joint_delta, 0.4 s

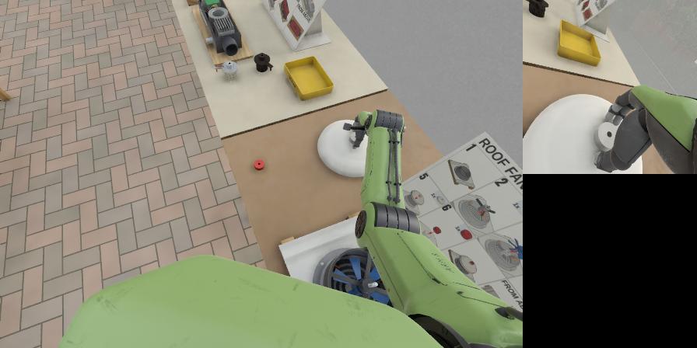R joints 34 0 54 -51 0, 672 -159 71, 0 0 -100, 100 -1 0, 54, tips 15 12 124, 24 82 125, 6 81 125, -10 40 66. Torso joints 808. Base. Camera 111 17 763, 44 12 -89, 26 -96 0

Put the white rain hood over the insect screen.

R500500500500500488t500506500i500493500m500493500r500500500 B500500500
